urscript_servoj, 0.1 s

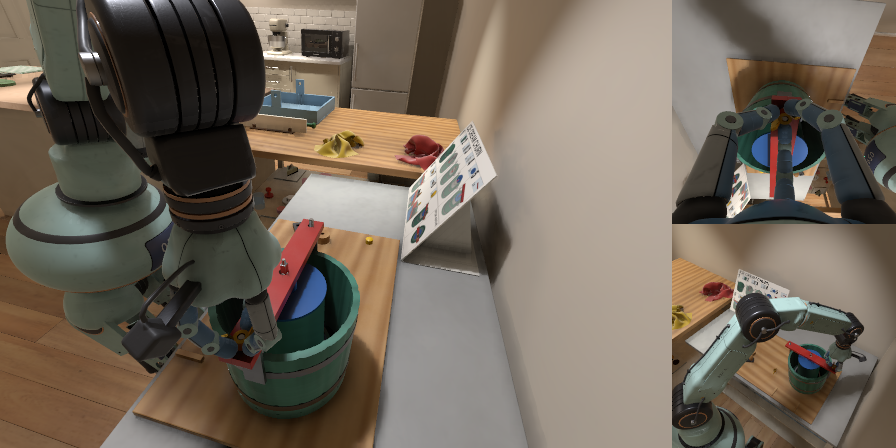R joints 44 31 83 6 61 169, 396 -391 1018, 0 0 -100, -81 59 0, 16, tips 0 -15 146, 15 0 148, -15 10 146. Torso joints 280. Base. Camera 496 -586 1295, -3 83 -56, 100 6 4
servoj([0.7765, 0.5396, 1.4448, 0.1065, 1.0596, 2.9517])
rq_move(227)
set_thumb([0.000, -0.015, 0.146])
set_index([0.015, 0.000, 0.148])
set_middle([-0.015, 0.010, 0.146])
set_torso([0.280])
set_base([0.000, 0.000, 0.0000])

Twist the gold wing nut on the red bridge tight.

servoj([0.7754, 0.5376, 1.4479, 0.1062, 1.0603, 2.9548])
rq_move(170)
set_thumb([0.000, -0.031, 0.146])
set_index([0.032, 0.015, 0.145])
set_middle([-0.028, 0.016, 0.146])
